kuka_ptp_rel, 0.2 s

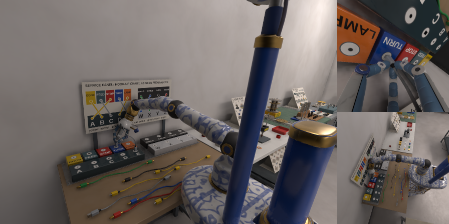R joints -3 73 21 33 11 69 -85, 705 237 89, 1 52 -85, 0 85 52, 7, tips 0 -16 146, 11 6 147, -5 4 146. Torso joints 578. Base. Camera -285 596 611, 76 -58 -30, -59 -81 6

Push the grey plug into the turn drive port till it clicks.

PTP_REL {A1 -0.14, A2 1.33, A3 -0.04, A4 -1.32, A5 -0.06, A6 0.14, A7 -0.28}
GRIP(0.0)
SET_index({index_x -1.3, index_y -0.4, index_z -0.9})
SET_middle({middle_x 1.3, middle_y -0.2, middle_z -0.9})
